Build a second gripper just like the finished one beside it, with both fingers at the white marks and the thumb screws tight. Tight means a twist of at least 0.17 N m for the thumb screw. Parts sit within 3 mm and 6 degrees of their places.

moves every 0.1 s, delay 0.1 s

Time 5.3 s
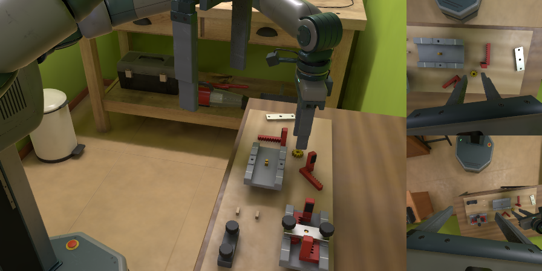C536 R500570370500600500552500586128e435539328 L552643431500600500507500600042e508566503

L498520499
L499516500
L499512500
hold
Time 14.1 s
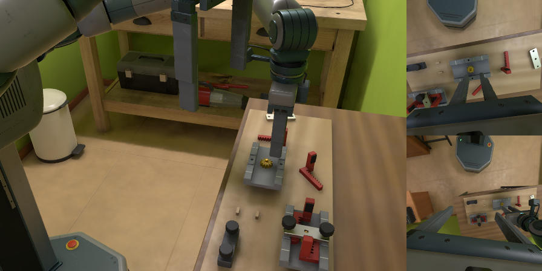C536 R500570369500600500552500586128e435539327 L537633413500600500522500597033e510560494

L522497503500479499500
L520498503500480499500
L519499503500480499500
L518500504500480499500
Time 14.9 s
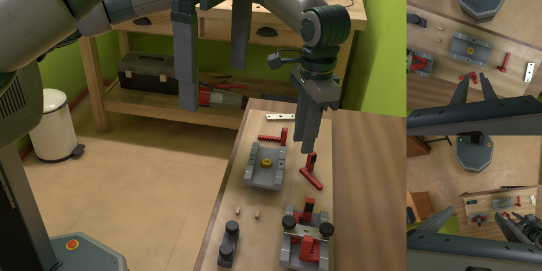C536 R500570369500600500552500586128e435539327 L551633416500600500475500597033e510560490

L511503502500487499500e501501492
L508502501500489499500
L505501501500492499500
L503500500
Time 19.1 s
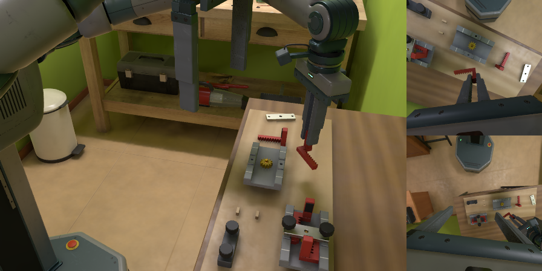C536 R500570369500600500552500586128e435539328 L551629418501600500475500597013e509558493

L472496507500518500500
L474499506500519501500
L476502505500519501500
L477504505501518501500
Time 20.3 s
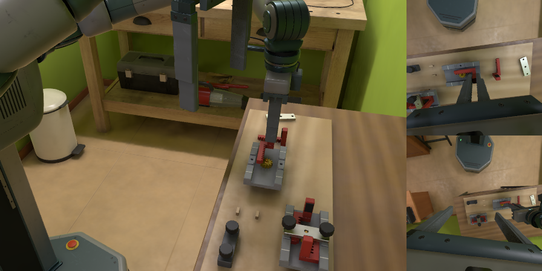C536 R500570369500600500552500586128e435539328 L533632422500600500524500597013e507560503

L498499500
hold
hold
L499500500
L498501500
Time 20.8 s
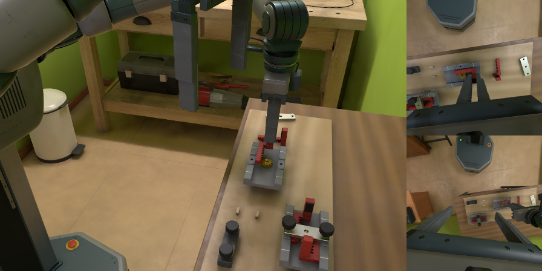C536 R500570369500600500552500586128e435539328 L533632422500600500525500597013e507560503

L498502501
L498503501e500499499
L498502501
hold
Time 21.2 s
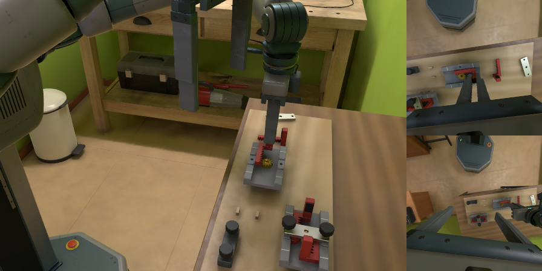C536 R500570369500600500552500586128e435539328 L532634423500600500525500597013e507560503

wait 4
L499500499
L499501499
L499502499
L499502500
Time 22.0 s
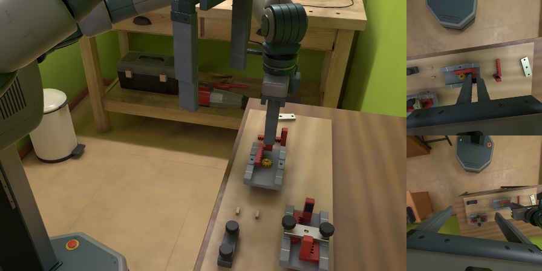C536 R500570369500600500552500586128e435539328 L532634422500600500525500597013e507560503

L499502500
L498503500
L498503500
L498503499
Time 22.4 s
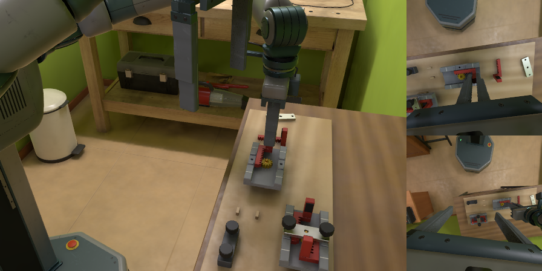C536 R500570369500600500552500586128e435539328 L532635422500600500525500597013e507561503

L499502499
hold
hold
hold
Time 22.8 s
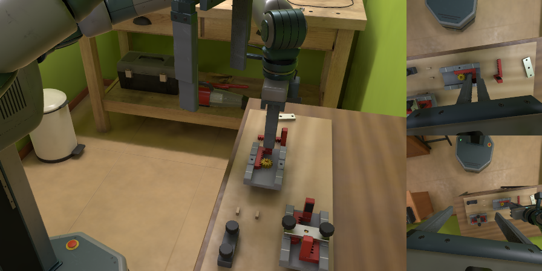C536 R500570369500600500552500586128e435539328 L532636422500600500525500597013e507561503

hold
hold
L498500500
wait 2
L498500500500500500517
hold
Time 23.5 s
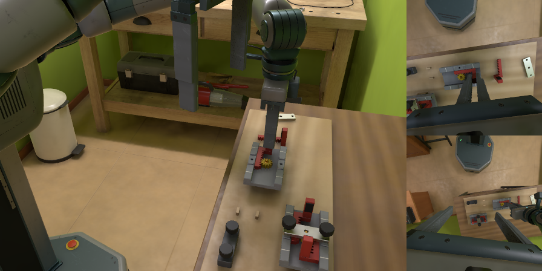C536 R500570369500600500552500586128e435539328 L532636422500600500525500597013e507561503

hold
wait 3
L499496499
L499493499
L499487499
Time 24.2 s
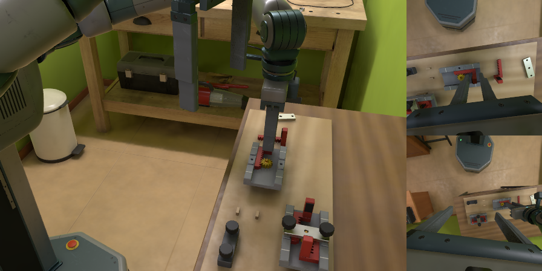C536 R500570369500600500552500586128e435539328 L532636422500600500525500597030e507561503

L499481499
L499478499500499499500
L499478500500498499500
L499483501500493500500
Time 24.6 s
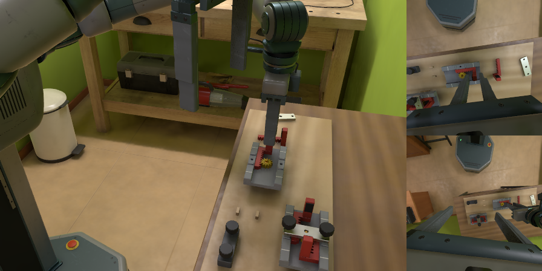C536 R500570369500600500552500586128e435539328 L533631422501600500524500597030e506559503

L500489503500487500500
L502493506500481500500
L504495509500478500500e498496504
L506496511500476500500
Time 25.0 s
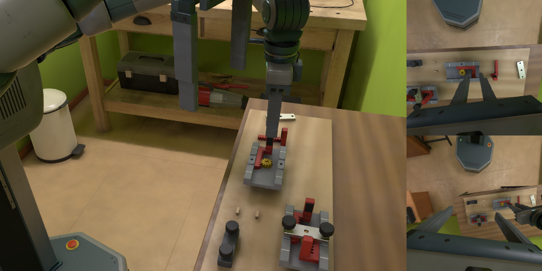C536 R500570369500600500552500586128e435539328 L533627423500600500509500600030e506558504

L507497512500476500500
L506498512500476500500
L506499512500476500500
L506499511500476500500
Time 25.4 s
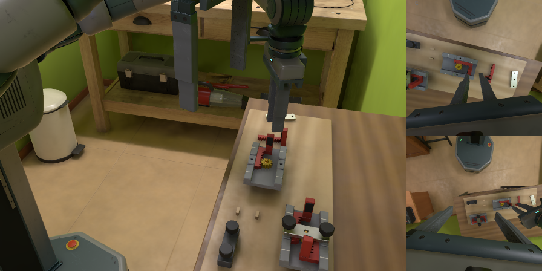C536 R500570369500600500552500586128e435539328 L536626427500600500481500598030e505557507

L507499511500476499500
L507500511500476499500
L506501511500476500500e498499504
L506502511500476500500
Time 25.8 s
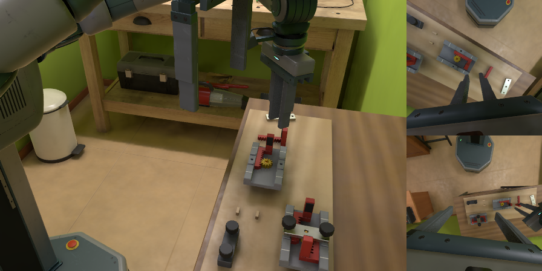C536 R500570369500600500552500586128e435539328 L538627431501600500454500589030e504558510

L506502511500476500500
L506503511500476500500
L506503510500475500500
L506504509500475500500
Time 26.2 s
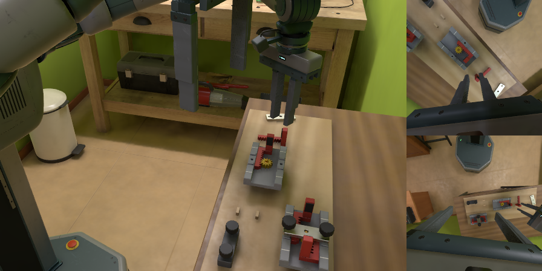C536 R500570369500600500552500586128e435539328 L541628435500600500431500572030e503558512

L505504508500476499500
L504505507500477499500
L503506506500478499500
L502507505500480500500
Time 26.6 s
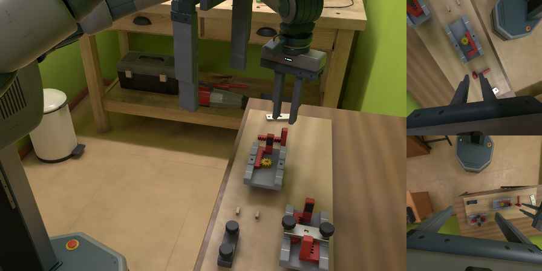C536 R500570369500600500552500586128e435539328 L543630438500600500414500550030e503559513

L501508504500482500500e501501499
L501508503500485500500
L500507503500487500500
L500505502500489500500
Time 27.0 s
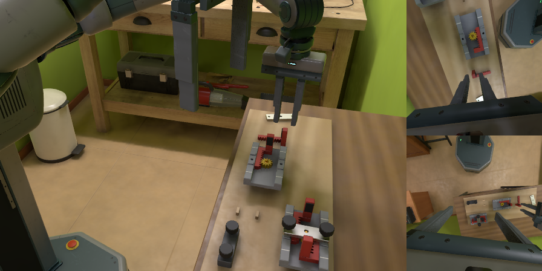C536 R500570369500600500552500586128e435539327 L544633439500600500405500532030e503560514

L500504502500491500500
L500502501500494500500
L499501501500496500500
hold
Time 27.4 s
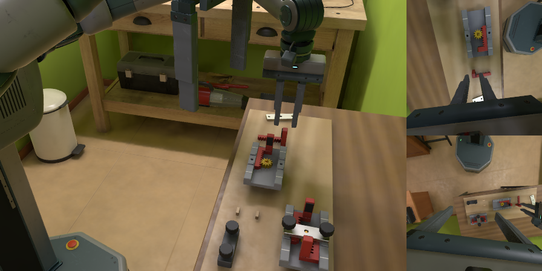C536 R500570369500600500552500586128e435539327 L544635440500600500402500522030e503560514

hold
L499499500
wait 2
L499501500
L498504500
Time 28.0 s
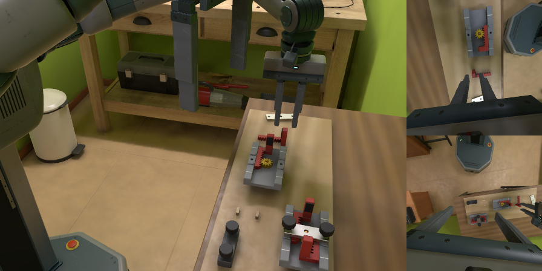C536 R500570369500600500552500586128e435539327 L545635440500600500402500521030e503560514

L498508499
L498511499
L498513500
L499514500
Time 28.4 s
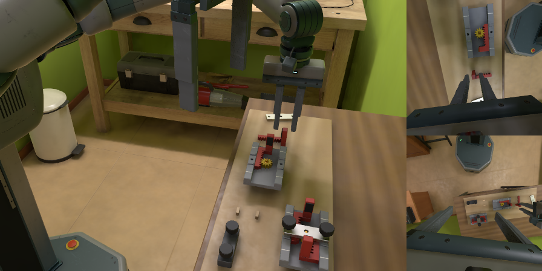C536 R500570369500600500552500586128e435539327 L544639440500600500402500521030e503562514

L499515501
L499514501
L499511501
L499507500
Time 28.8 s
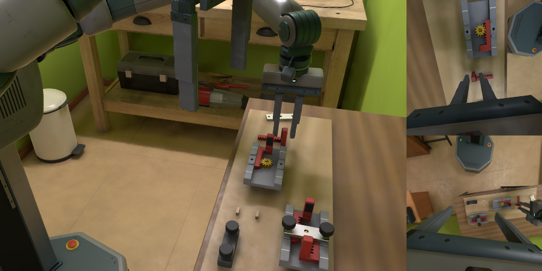C536 R500570369500600500552500586128e435539327 L545644440500600500402500521030e503564514

hold
hold
hold
hold
L498499500500500499470
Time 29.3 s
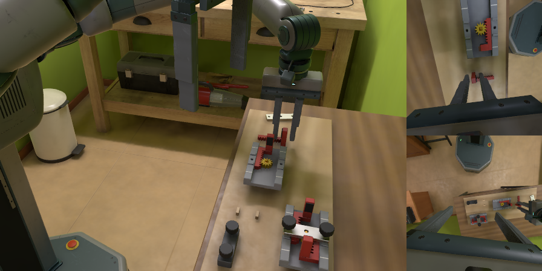C536 R500570369500600500552500586128e435539327 L545645440500600500402500521030e503565514

hold
hold
hold
hold
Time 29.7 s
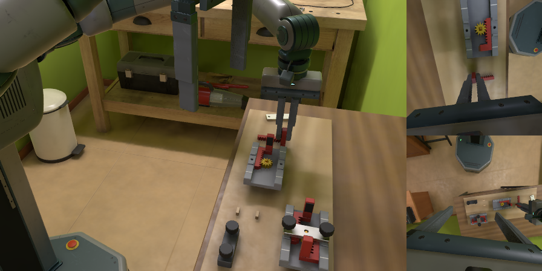C536 R500570369500600500552500586128e435539327 L544645440501600500402500521013e503565514

hold
L499496499
L499493499
L499487499500501500500e500493496
L499482499500503500500
L499476499500504500500
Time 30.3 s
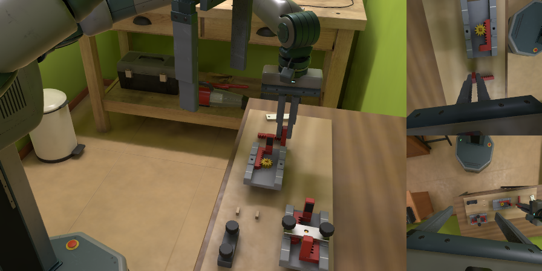C536 R500570369500600500552500586128e435539328 L545642440500600500402500522013e503563514

L498471498500505501500
L498468498500506501500
L498467497500509501500
L497469495500514500500
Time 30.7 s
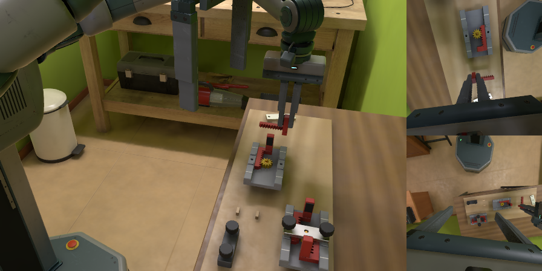C536 R500570369500600500552500586128e435539328 L544632439500600500404500529013e502560514

L495471491501519500500
L493474486501522500500
L491477483500523500500e504488485
L491482481500523500500
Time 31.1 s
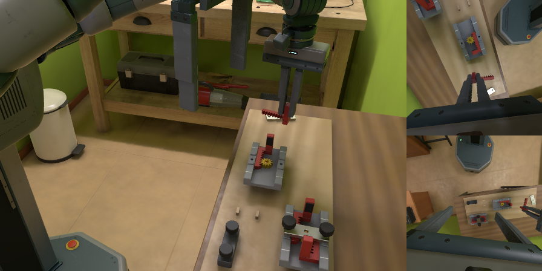C536 R500570369500600500552500586128e435539328 L543624436499600500414499550013e503556511

L490486481500524500500
L490491481500524500500
L491494481500524500500
L491496481500524500500
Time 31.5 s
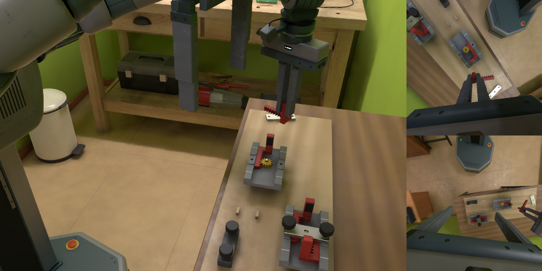C536 R500570369500600500552500586128e435539328 L540620429500600500431499572013e504554506

L491497480499524500500
L491497480499523500500
L491498480500523500500e505498483
L490498480500524500500
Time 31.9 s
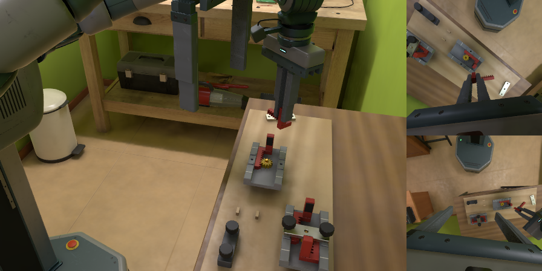C536 R500570369500600500552500586128e435539328 L538620423500600500453500588013e506554502

L489498479500524500500
L489498477500524500500
L488498476500524500500
L487500474500524500500
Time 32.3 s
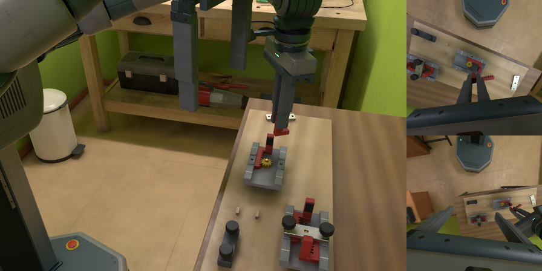C536 R500570369500600500552500586128e435539328 L535619416500600500480499598013e507553496

L485503472499523500500e505500476
L484507471499522500500
L484510472499521500500
L487511477500519499500
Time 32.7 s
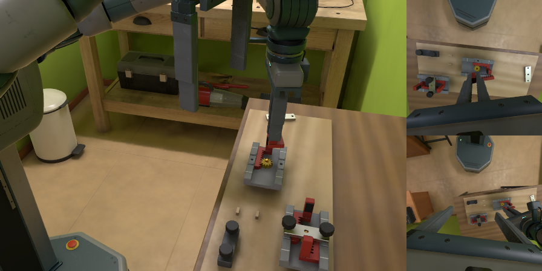C536 R500570369500600500552500586128e435539328 L530622406499600500506500600013e509553489

L490512483500517499500
L493514489500512500500
L495516494500508500500
L497517497
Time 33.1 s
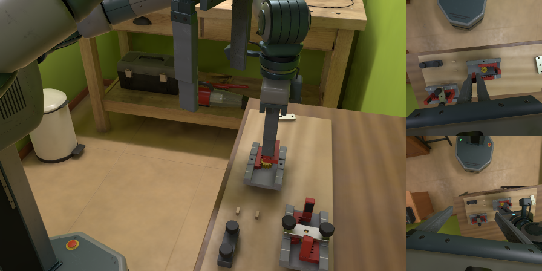C536 R500570369500600500552500586128e435539328 L528627402500600500522500597013e510556485

L498516498500503500500
L498513499
L498508499
hold
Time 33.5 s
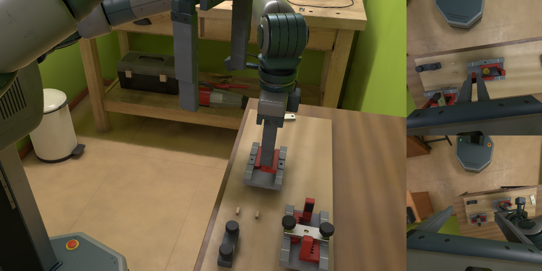C536 R500570369500600500552500586128e435539328 L527632401500600500525500597013e511559484

hold
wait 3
L498500500
L498502500
L497503500500501499500
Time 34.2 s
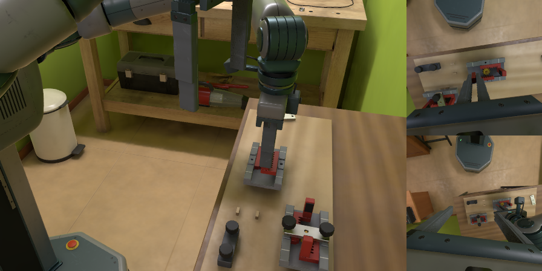C536 R500570369500600500552500586128e435539328 L527632401500600500525500597013e511559484

L497503499
hold
hold
hold
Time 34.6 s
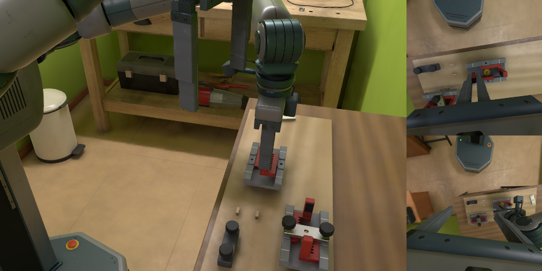C536 R500570369500600500552500586128e435539328 L527633401500600500526500597013e511559484

L499499500
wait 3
L499499500
L499500500
L499501499
L499502499
L499502499
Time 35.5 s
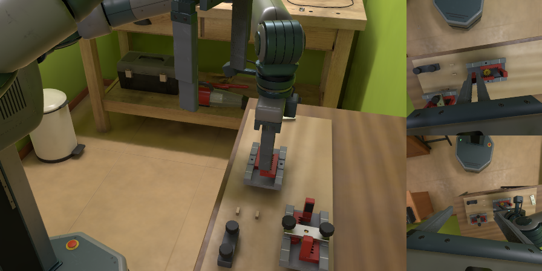C536 R500570369500600500552500586128e435539328 L527634401500600500526500597013e511560484

L499502500
L499502500e500500498
L499503500
L499502500
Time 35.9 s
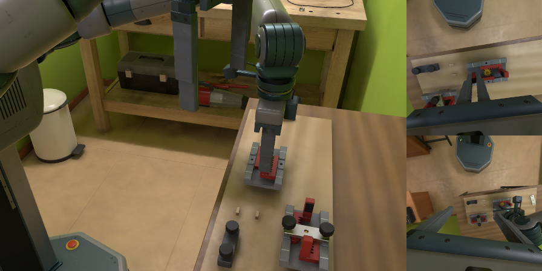C536 R500570369500600500552500586128e435539328 L527635401500600500526500597013e511560484

L499502500
hold
L499501500
hold
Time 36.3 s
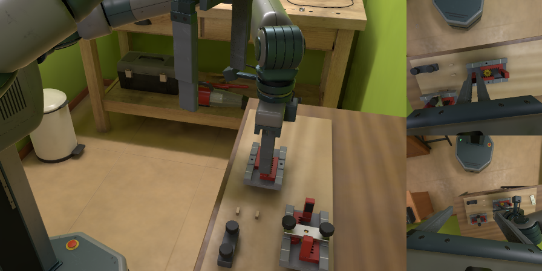C536 R500570369500600500552500586128e435539328 L527636401500600500526500597013e511560484

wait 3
L498500500
hold
L498500500500500500515
hold
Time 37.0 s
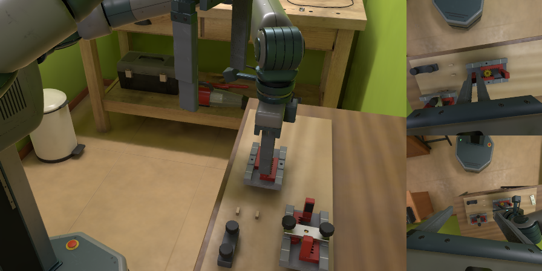C536 R500570369500600500552500586128e435539328 L527637401500600500526500597014e511560484

hold
hold
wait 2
L499495499
L499491499
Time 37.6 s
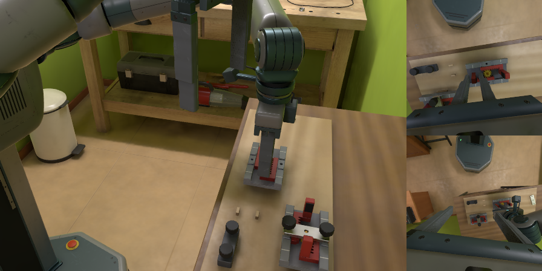C536 R500570369500600500552500586128e435539328 L527637401500600500526500597028e511560484

L499483499
L498477500
L499474503
L501476509500498500500
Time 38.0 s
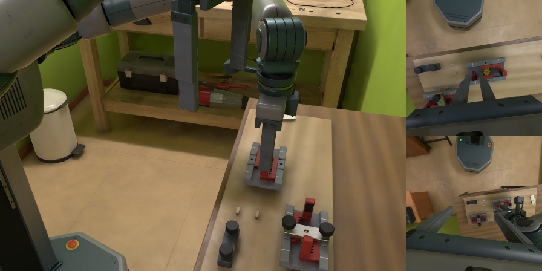C536 R500570369500600500552500586128e435539328 L527630401500600500526500597028e511558485

L506480526500496500500e495493521
L510485543500495500514
L512491553500494500500
L513496554500494500500
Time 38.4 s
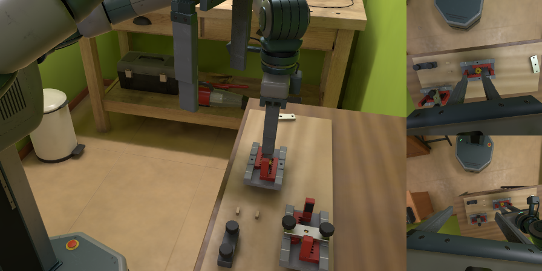C536 R500570369500600500552500586128e435539328 L530625413500600500521500598042e508556495

L513500552500494500500e490507540
L514502551501494500500
L515503551501494500500
L515504551501494500500
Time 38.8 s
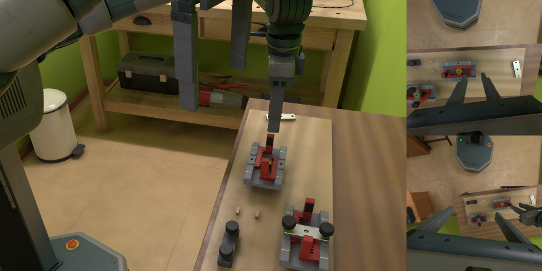C536 R500570369500600500552500586128e435539328 L535626430500600500514500599042e504559510

L515506551500494500500
L515508550500494500500e486510532
L514511549500494500500
L514513548501494500500
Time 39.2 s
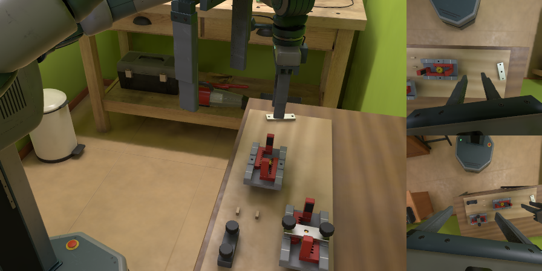C536 R500570370500600500552500586128e435539328 L541629447500600499507501600042e499563522

L513517545501495500500
L512521543501495500500
L510522538501496500500
L509521533500496499500
